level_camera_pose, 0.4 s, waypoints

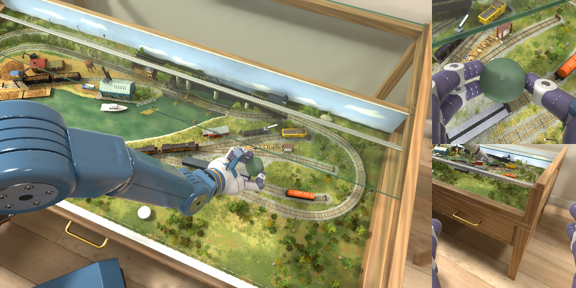R 203 628 -290, -5 22 97, 99 -14 8, 126, tips 0 -75 146, 12 74 147, -12 74 147. L 86 723 313, 64 60 48, 60 0 -80, 38, tips 0 27 145, 12 -28 146, -12 -28 146. Camera 796, -1 89 46, 100 1 0
R551657177495522597599486508126t500500500i500500500m500500500 L522681328564560548560500420038t500500500i500500500m500500500

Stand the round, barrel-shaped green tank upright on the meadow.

R551657178495522597599486508126 L517680306572568517521502402023t500491497i500507498m500508498
